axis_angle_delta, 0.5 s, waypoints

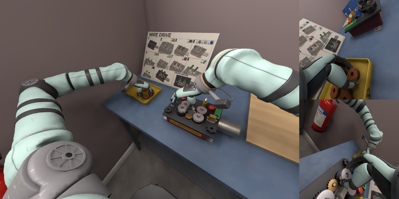R 450 121 101, 0 0 -100, -11 99 0, 29, tips 12 18 104, 20 58 105, 5 60 105. L 511 356 18, 0 0 -100, -71 70 0, 29, tips 13 -18 105, 20 -60 105, 5 -59 105. Base. Camera 192 53 414, 54 47 -70, 55 -83 -13

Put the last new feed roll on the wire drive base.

right position: 0.0 0.0 -1.4; gripper: 1.4; thumb: 0.1 2.0 -0.5; index: -0.1 -0.9 -0.2; middle: 0.0 -1.0 -0.3
left position: 0.0 0.0 0.0; gripper: 1.4; thumb: 0.2 -2.1 -0.6; index: -0.1 1.2 -0.3; middle: 0.0 1.0 -0.3
base: 0.0 0.0 0.0
